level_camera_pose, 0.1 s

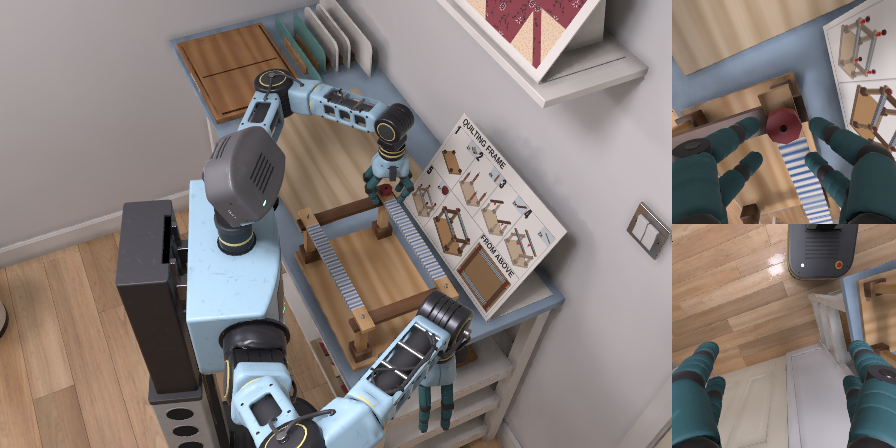R 172 1121 580, 0 100 0, -11 0 99, 112, tips 19 -66 131, 19 66 131, -19 66 131, -19 -66 131. L 140 1251 1155, 0 100 0, 100 0 8, 42, tips 19 29 131, 19 -29 131, -19 -28 131, -19 28 131. Base. Camera 2259, 1 76 65, 100 -1 0
R543780395500600500489500599112t500500500i500500500m500500500r500500500 L535813539500600500600500508042t500500500i500500500m500500500r500500500 B500500500

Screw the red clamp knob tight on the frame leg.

L538813540500600500575500566042m500499500
